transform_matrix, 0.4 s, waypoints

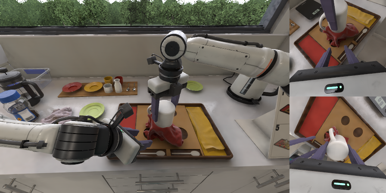R 462 -98 124, 0 0 -100, 46 -89 0, 77. L 388 -7 77, 45 -45 -77, -70 -71 0, 56. Base. Head -3 39. Camera 156 -4 464, 78 -4 -63, -5 -100 0
right matrix: 0.889 0.458 -0.004 0.462 0.458 -0.889 -0.004 -0.098 -0.006 0.002 -1.000 0.124; gripper: 0.077
left matrix: 0.550 -0.701 0.454 0.388 -0.538 -0.713 -0.450 -0.007 0.639 0.003 -0.769 0.077; gripper: 0.056
base: 0.000 0.000 0.000
head: -0.053 0.680

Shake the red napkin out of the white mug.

right matrix: 0.882 0.471 -0.002 0.462 0.471 -0.882 -0.001 -0.098 -0.003 0.000 -1.000 0.138; gripper: 0.067
left matrix: 0.549 -0.702 0.454 0.388 -0.538 -0.712 -0.450 -0.007 0.639 0.003 -0.769 0.078
base: 0.000 0.000 0.001
